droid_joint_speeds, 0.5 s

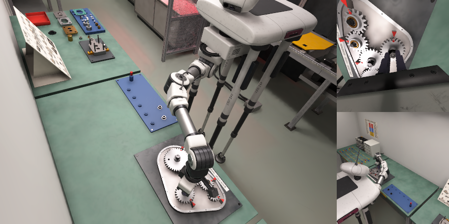R joints -19 104 -98 54 -74 92 141, 698 483 66, 0 0 -100, 93 37 0, 16. Torso joints 573. Base. Camera 1021 680 832, -45 -53 -72, -84 53 13

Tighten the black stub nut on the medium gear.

[0.00, 0.00, 0.00, 0.00, 0.00, 0.00, 0.01, 0.72, 0.000, 0.000, 0.000, 0.000]
